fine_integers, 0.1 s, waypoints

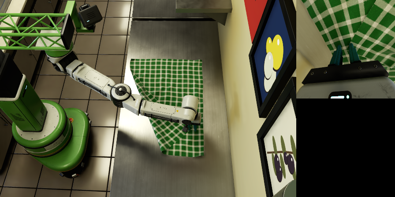R 1003 -236 919, 13 -4 -99, -98 15 -13, 24. Camera 871 -966 2339, -7 54 -84, 100 6 -5
100275,-23584,91919,-19910,23309,-1784,2395

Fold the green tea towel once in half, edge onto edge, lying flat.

100276,-23587,92319,-19904,23314,-1834,2395
